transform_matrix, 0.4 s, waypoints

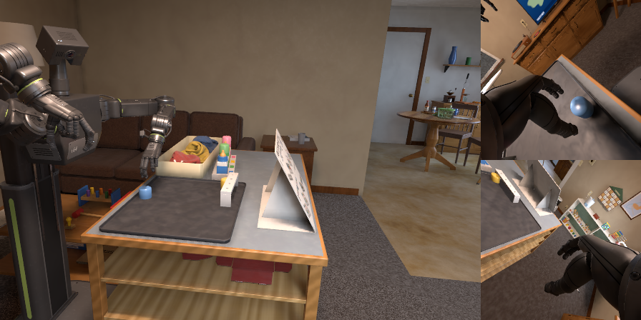R 384 -473 332, 0 0 -100, 96 29 0, 56, tips 13 5 105, 20 74 105, 5 74 105, -9 34 55, -18 33 50. L 358 45 103, 0 1 -100, 6 100 1, 63, tips 12 -1 104, 20 -77 105, 6 -77 105, -8 -33 55, -18 -32 50. Base. Camera 839 -1154 521, -10 96 -27, 99 11 4
right matrix: -0.294 0.956 -0.002 0.384 0.956 0.294 -0.003 -0.473 -0.002 -0.003 -1.000 0.332; gripper: 0.056; thumb: 0.013 0.005 0.105; index: 0.020 0.074 0.105; middle: 0.005 0.074 0.105; ring: -0.009 0.034 0.055; little: -0.018 0.033 0.050
left matrix: -0.998 0.058 0.000 0.358 0.058 0.998 0.013 0.045 0.001 0.013 -1.000 0.103; gripper: 0.063; thumb: 0.012 -0.001 0.104; index: 0.020 -0.077 0.105; middle: 0.006 -0.077 0.105; ring: -0.008 -0.033 0.055; little: -0.018 -0.032 0.050
base: 0.000 0.000 0.000

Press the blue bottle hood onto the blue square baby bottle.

right matrix: -0.294 0.956 -0.001 0.384 0.956 0.294 -0.002 -0.473 -0.002 -0.002 -1.000 0.332; index: 0.020 0.073 0.105; little: -0.017 0.033 0.050
left matrix: -0.993 0.121 0.000 0.345 0.121 0.993 0.002 0.026 0.000 0.002 -1.000 0.083; middle: 0.006 -0.078 0.105
